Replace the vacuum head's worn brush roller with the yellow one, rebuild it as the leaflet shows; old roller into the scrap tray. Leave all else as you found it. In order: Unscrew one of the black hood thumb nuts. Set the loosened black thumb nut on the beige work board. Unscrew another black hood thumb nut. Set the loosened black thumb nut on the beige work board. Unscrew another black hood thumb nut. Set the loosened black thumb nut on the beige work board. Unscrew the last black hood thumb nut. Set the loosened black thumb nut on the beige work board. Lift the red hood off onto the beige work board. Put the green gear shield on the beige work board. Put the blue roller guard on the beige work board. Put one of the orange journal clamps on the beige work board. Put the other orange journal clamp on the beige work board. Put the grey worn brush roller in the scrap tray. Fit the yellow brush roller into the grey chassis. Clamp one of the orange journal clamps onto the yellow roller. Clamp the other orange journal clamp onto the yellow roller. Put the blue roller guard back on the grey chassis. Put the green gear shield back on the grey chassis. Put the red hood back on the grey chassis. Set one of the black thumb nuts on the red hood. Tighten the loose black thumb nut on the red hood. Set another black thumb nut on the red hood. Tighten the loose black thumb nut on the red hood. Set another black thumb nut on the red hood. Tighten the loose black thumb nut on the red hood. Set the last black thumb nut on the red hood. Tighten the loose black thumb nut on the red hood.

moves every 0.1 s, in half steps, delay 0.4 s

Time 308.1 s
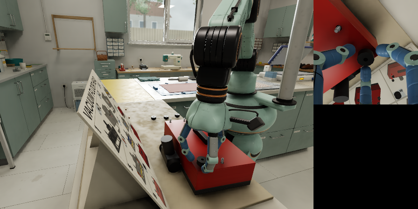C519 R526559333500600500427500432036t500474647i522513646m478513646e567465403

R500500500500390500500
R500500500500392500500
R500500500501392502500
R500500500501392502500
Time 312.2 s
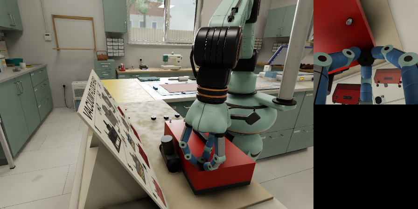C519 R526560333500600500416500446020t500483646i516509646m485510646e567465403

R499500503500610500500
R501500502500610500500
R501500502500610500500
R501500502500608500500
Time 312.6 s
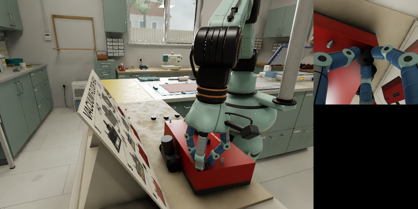C519 R526560333500600500403500524020t500483646i515509646m484509646e567465403

R501500502500612500500
R501500502500610500500
R500498500500610500500
R500498500500602500500
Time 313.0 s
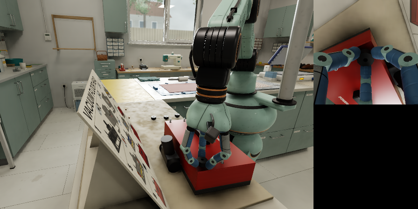C519 R526560333500600500443500582020t500483646i515509646m484509646e567465403

R500498500500564500500
hold
R500500500500504500500
Ri486491492m513489492
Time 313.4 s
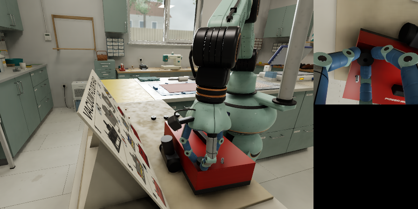C519 R526560333500600499525500597020t500483646i515509646m484509646e567465403

hold
Rt500510495i489493494m510492494
R502498499t500503498i496498498m504497498
R502498499500498500500t500499500i501501500m499501500
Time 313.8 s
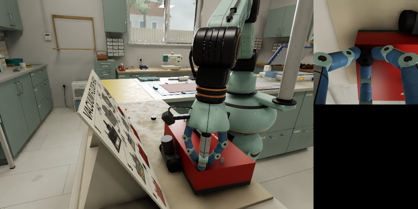C519 R526560333500600499530500596020t500483646i515509646m484509646e567465403

R502500499500496500500t500497500i502502500m497502500
R500500500500488500500t500495500i504503500m496502500
R500500500501452502500t500493500i506503500m494503500
R500500500501412502500m496502500
R500500500500394500500i503501500
R498500501500390500500
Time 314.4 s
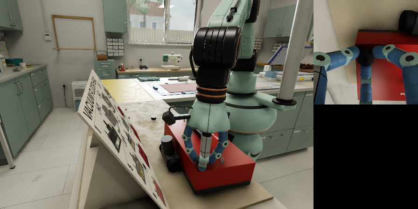C519 R526560333500600499521500598028t500478646i519511646m481511646e567465403

R498500501500392500500
R500500500500390500500
R500500500500390500500
R500500500500392500500
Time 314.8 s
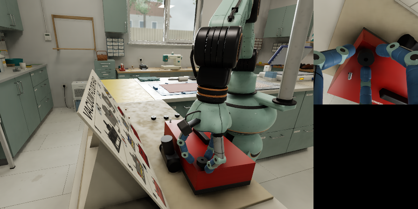C519 R526560333500600500446500584036t500474647i523513646m478513646e567465403

R500500500500392500500
R500500500500390500500
R500500500500390500500
R500500500500390500500
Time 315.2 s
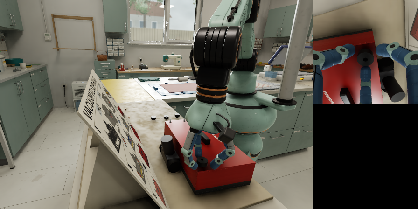C519 R526560333500600500404500528036t500474647i523513646m478513646e567465403

R500500500500390500500
R502500499500390500500
R502500499500392500500
R500500500501390502500
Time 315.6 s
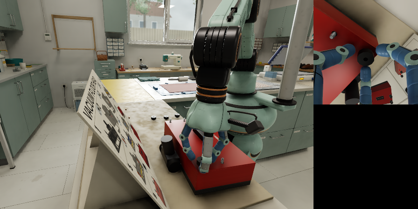C519 R526560333500600500414500449036t500474647i523513646m478513646e567465403

R500500500501390502500
R500500500500388500500
R500500500500392500500
R500500500500390500500
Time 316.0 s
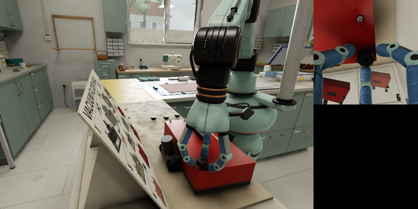C519 R526560333500600500477500403036t500474647i523513646m478513646e567465403

R500500500500390500500
R500500500500392500500
R500500500500392500500
R500500500501392502500
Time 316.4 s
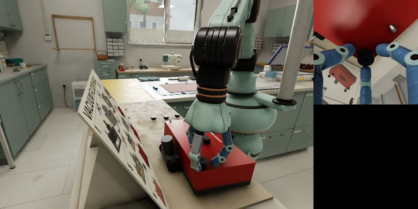C519 R526560333500600500565500424036t500474647i523513646m478513646e567465403

R500500500501392502500
R500498500500392500500
R500500500500390500500
R500500500500400500500
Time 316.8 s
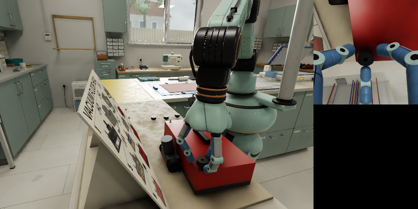C519 R526560333500600500600500495036t500474647i523513646m478513646e567465403

R500500500500436500500
R500500500500476500500
R500500500500496500500
hold
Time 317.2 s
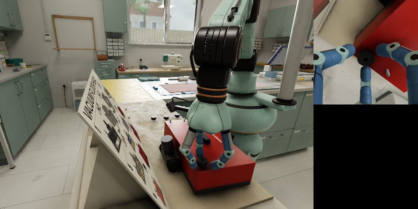C519 R526559333500600500580500560036t500474647i523513646m478513646e567465403

Rt500505500i496498500m503498500
hold
R500500500500502500500t500505500m503498500
Rt500505500i496498500m504498500
R500502500500502500500t500505500i496498500
